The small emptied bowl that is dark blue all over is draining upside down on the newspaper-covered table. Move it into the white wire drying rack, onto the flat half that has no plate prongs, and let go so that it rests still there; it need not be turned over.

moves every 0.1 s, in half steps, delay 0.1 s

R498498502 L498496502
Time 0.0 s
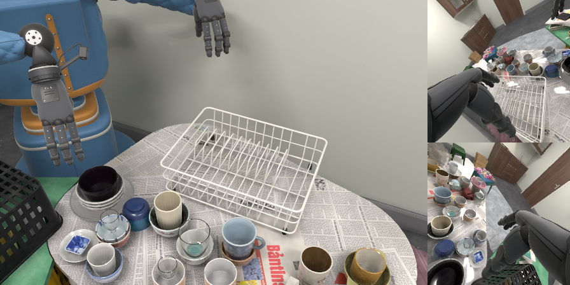C541 R420640417500600500536500407096t517487622i529606624m506607625r482607621e334592421 L494620497500600500464500593096t517513622i529394624m506393625r482393621e491625576

hold
Lr501511502
Lr504542495
Lr505563468
Lr504551450
Lr501524457
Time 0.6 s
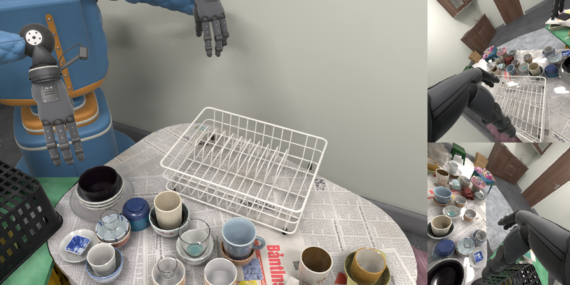C541 R420640417500600500536500407096t517487622i529606624m506607625r482607621e334592421 L494620497500600500464500593096t517513622i529394624m506393625r486437614e491625576

hold
Lr500501493
Lr500500495
Lr500499496e502506492
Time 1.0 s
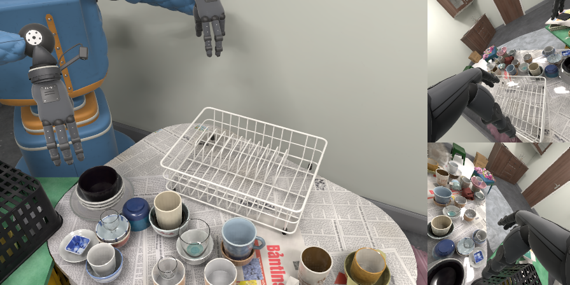C541 R420640417500600500536500407096t517487622i529606624m506607625r482607621e334592421 L494620497500600500464500593096t517513622i529394624m506393625r487461571e491625576

Le501518478
R498496500 Le501526468
Le500528466
Le500528464
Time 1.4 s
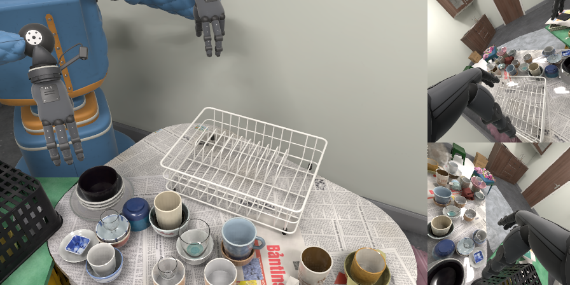C541 R420640417500600500536500407096t517487622i529606624m506607625r482607621e334592421 L494620497500600500464500593096t517513622i529394623m506393625r487460567e491628572

Le498526462
Le498522464
hold
hold
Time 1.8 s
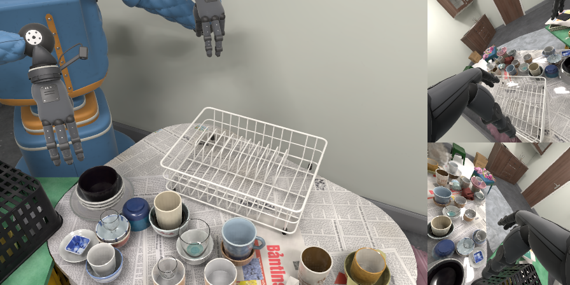C541 R420640417500600500536500407096t517487622i529606624m506607625r482607621e334592421 L494620497500600500464500593096t517513622i529394623m506393625r487460567e491634564

hold
L491508486t500497501i500502501m500503500e504492510
L483518467t500496501m500502500e507478522
L474530447t500488503i500506502m500506501r500500498e515460529
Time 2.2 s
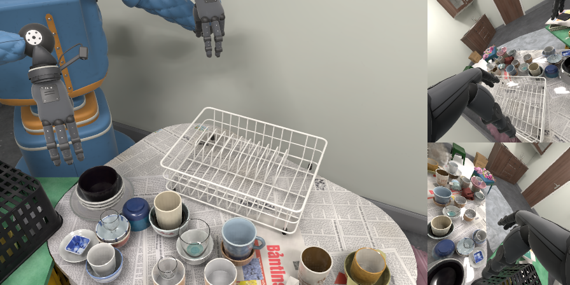C541 R420640417500600500536500407096t517487622i529606624m506607625r482607621e334592421 L494621496500600500464500593096t517512622i529394624m506394625r487460567e491634564

L469540433t500501500i500502501m500501500r500500499e519456515
L465546424500502498500t500501500m500501500e525462489
L463546422r500500501e525468469
L463546424e524474459
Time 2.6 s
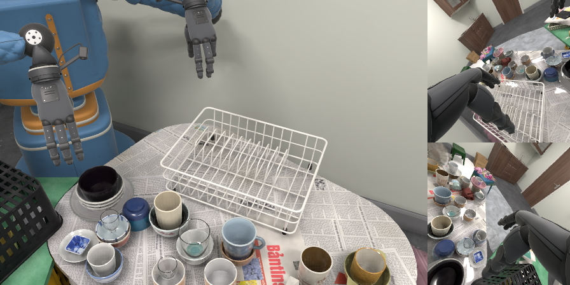C541 R420640417500600500536500407096t517487622i529606624m506607625r482607621e334592421 L488630482500600501465499594094t517509623i529399625m506397625r487460566e495625566

L463546428496500498500e511510440
L461546428e497540422
L455548424498502498500e492544416
L453550426e482546415
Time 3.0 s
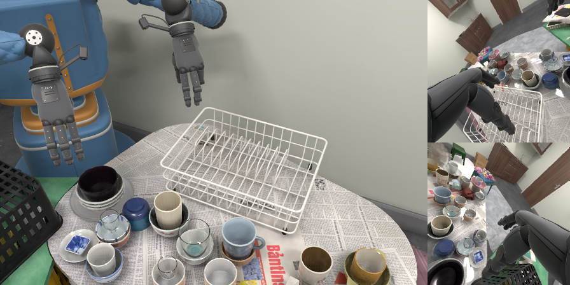C541 R420640417500600500536500407096t517487622i529606624m506607625r482607621e334592421 L481641466502600501465499594094t517509623i529399625m506397625r487460567e498626554

L451550428
L447552432498502498500
L445552433
L441554439
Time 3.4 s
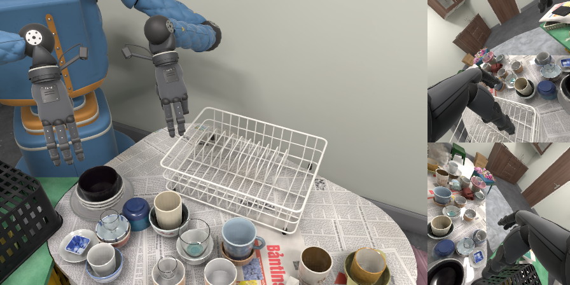C541 R420640417500600500536500407096t517487622i529606624m506607625r482607621e334592421 L471653450503600502466499594094t517509623i529399625m506397625r487460567e493636537

L438556443500502498500
L436556445
L436558447
L442566455e443540465
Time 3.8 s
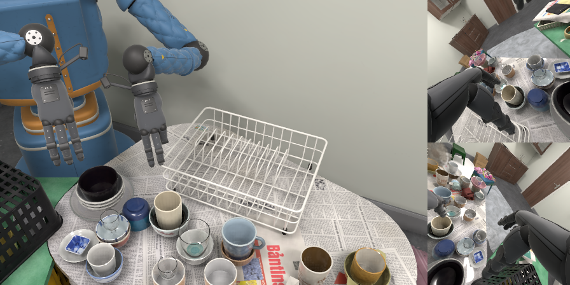C541 R420640417500600500536500407096t517487622i529606624m506607625r482607621e334592421 L458666437504600502467499594094t517509623i529399625m506397625r487460567e482646524

L450572462498502498500e445538478
L463578470e456532490
L475580481e468524501
L486568493
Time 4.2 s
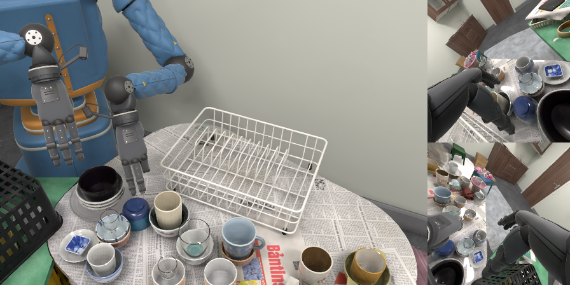C541 R420640417500600500536500407096t517487622i529606624m506607625r482607621e334592421 L448682428505600502468500595094t517509623i529399625m506397625r487460567e472653519

L496546500
L500524502
hold
hold
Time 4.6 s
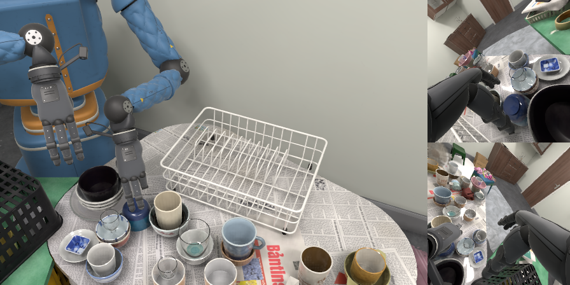C541 R420640417500600500536500407096t517487622i529606624m506607625r482607621e334592421 L446693427505600502468500595094t517509623i529399625m506397625r487460567e469656520

hold
hold
hold
L498494502
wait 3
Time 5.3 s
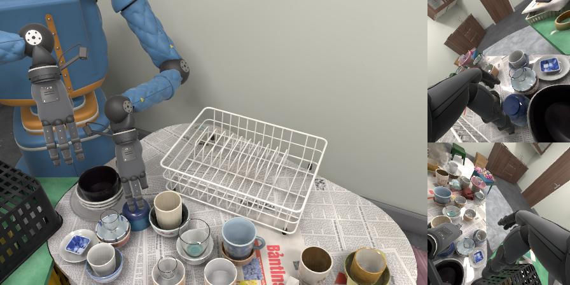C541 R420640417500600500536500407096t517487622i529606624m506607625r482607621e334592421 L446693427505600501468500595094t517509623i529399625m506397625r487460567e469656521

L500516500
L500538498
L498556500500498502500
L498562500
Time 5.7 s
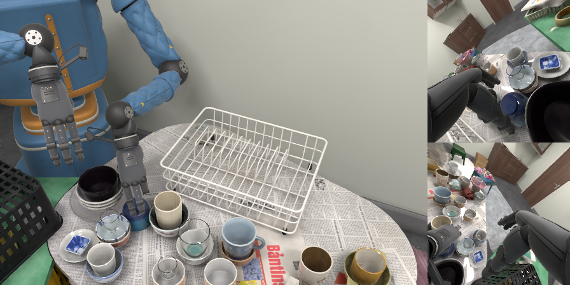C541 R420640417500600500536500407096t517487622i529606624m506607625r482607621e334592421 L446699426504600501467500595094t517509623i529399625m506397625r487460567e468657521

L498554500500500500500
L500542502
L498532502
L498524502
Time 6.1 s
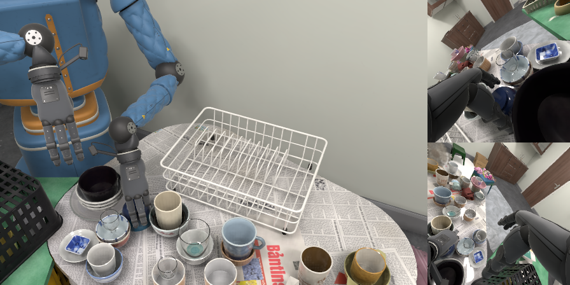C541 R420640417500600500536500407096t517487622i529606624m506607625r482607621e334592421 L446710427504600502467499594094t517509623i529399625m506397625r487460567e464659523

L500512500
hold
hold
L498496502
Lt500497501i500501500m500502500
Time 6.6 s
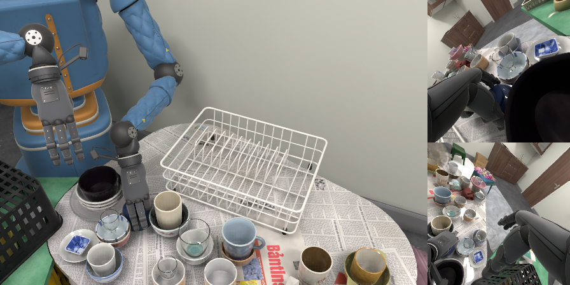C541 R420640417500600500536500407096t517487622i529606624m506607625r482607621e334592421 L446713426504600502467500594094t517509623i529399625m506397625r487460567e463660523

Lt500491501i499507500m500508500
Lt500488500i499509499m500511500
Lt500490500m500511500
Lt500505499i499507499m500512500
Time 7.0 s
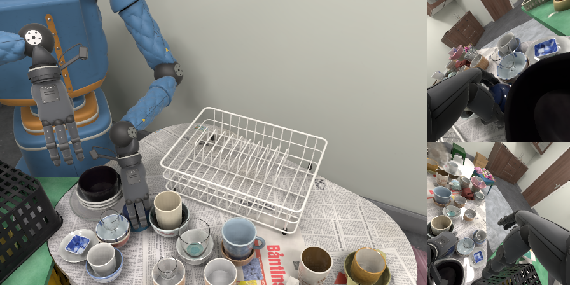C541 R420640417500600500536500407096t517487622i529606624m506607625r482607621e334592421 L446713426504600502467500594076t517499624i528407625m506406625r487460567e463660523

Lt500498501i500500501m500501500
Lt501483501i500504501m500504499r500500497
Lt501468500i499509501m500506499
L500496500t501470499i499512501m500511499r500500497
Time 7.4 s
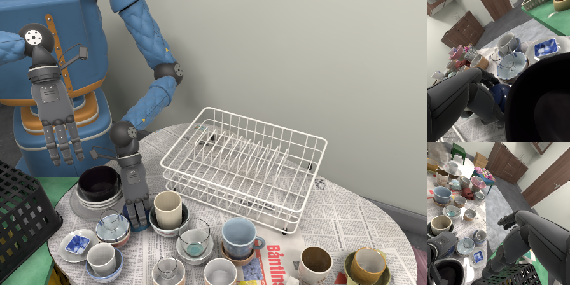C541 R420640417500600500536500407096t517487622i529606624m506607625r482607621e334592421 L446713426504600502467500594073t517498624i528408625m506408625r487460565e463660523

L500488500t501472498i499514500m500514499r500500497
L502480498t502473498i499515500r500500497
L502470496r500500497e511490488
L500462498r500500497
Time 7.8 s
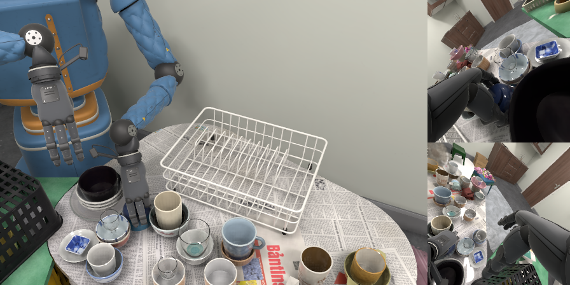C541 R420640417500600500536500407096t517487622i529606624m506607625r482607621e334592421 L446711426504600502467500594072t516497624i528409625m506408625r487460561e464660523

L496454506
L493448516t503472498r500499497
L493438514
L496430510
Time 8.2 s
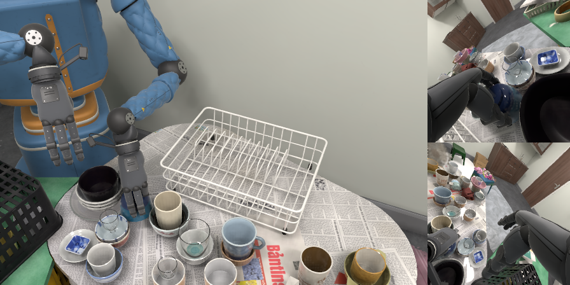C541 R420640417500600500536500407096t517487622i529606624m506607625r482607621e334592421 L446701428504600501467500594072t516497624i528409625m506408625r487459558e467658523

L504416508r500499499
L518406511500498500500e527476483
L537414520500490500500e534474494
L559430531500482500500
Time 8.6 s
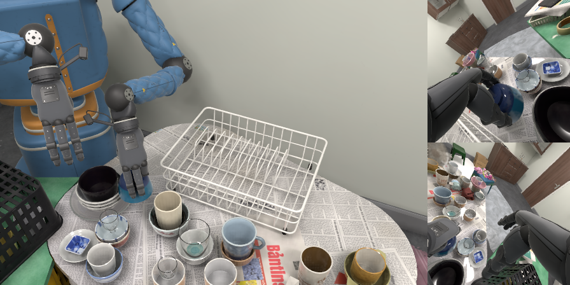C541 R420640417500600500536500407096t517487622i529606624m506607625r482607621e334592421 L448683430504600501466500594071t517497624i528409625m506408625r487458557e471655521

L574454539502478500500
L582476546502474500500
L586492546500472500500
L588502546500472498500
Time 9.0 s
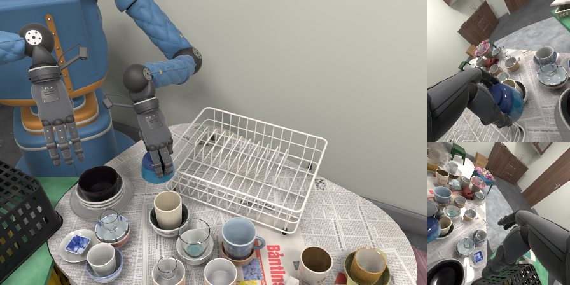C541 R420640417500600500536500407096t517487622i529606624m506607625r482607621e334592421 L465676439503600502449500586071t517497624i528409625m506408625r487458557e478651527

L588506546500474498500
L586506548500476500500e528478551
L582504546500480500500e526474549
L574504541500486498500e522474543
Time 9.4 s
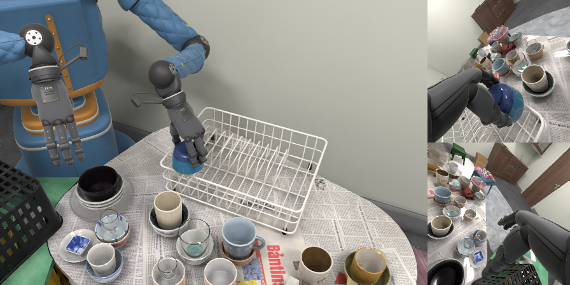C541 R420640417500600500536500407096t517487622i529606624m506607625r482607621e334592421 L484677449503600503434500575071t517497624i528409625m506408625r487458557e484647540

L557502531500492498500
L537500520
L518496511
hold
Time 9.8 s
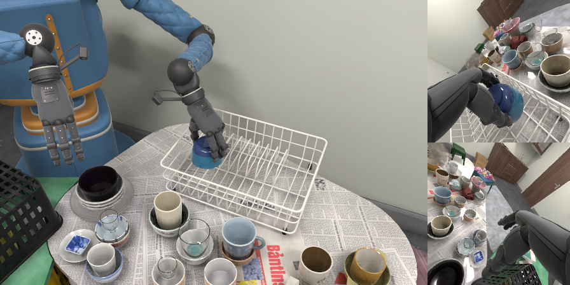C541 R420640417500600500536500407096t517487622i529606624m506607625r482607621e334592421 L495679454503600503430500572071t517497624i528409625m506408625r487458557e488642548

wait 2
L498496500
hold
L498506500
L498524500t504472498r500499500
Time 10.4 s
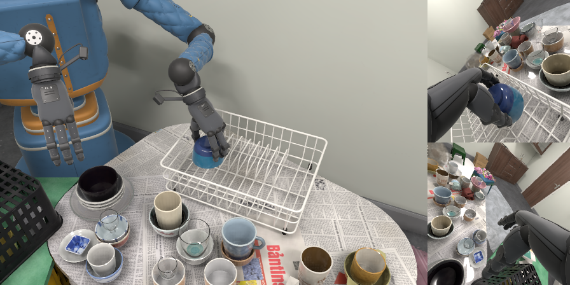C541 R420640417500600500536500407096t517487622i529606624m506607625r482607621e334592421 L496679455503600503430500572071t517497624i528409625m506408625r487458557e489642549

L500548500
L502570500
L500580500
L498576500
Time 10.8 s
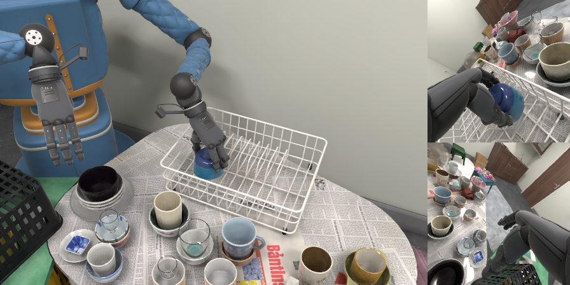C541 R420640417500600500536500407096t517487622i529606624m506607625r482607621e334592421 L496692454503600503430500572071t518497624i528409625m506409625r486457557e486645550

L498562502
L498542502t501473498
L498526500
L498520502
